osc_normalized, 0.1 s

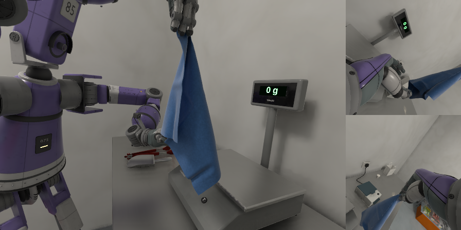R 603 -26 1396, 24 -12 -96, 85 -46 27, 0, tips 14 41 125, 18 51 126, 3 48 125, -12 47 122. L 542 87 1140, 61 -78 14, -78 -62 -3, 55, tips 15 -12 125, 21 -82 126, 4 -82 125, -13 -82 122. Camera 713 -319 1290, -40 90 -17, 91 41 4

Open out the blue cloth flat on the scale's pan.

[0.007, 0.004, 0.003, -0.006, -0.001, -0.046, 1.00, 0.000, 0.000, 0.000, 0.000, 0.000, 0.000, 0.000, 0.000, 0.000, 0.000, 0.000, 0.000, 0.006, -0.017, -0.001, -0.027, -0.027, 0.036, -0.14, 0.000, 0.000, 0.000, 0.000, 0.000, 0.000, 0.000, 0.000, 0.000, 0.000, 0.000, 0.000]
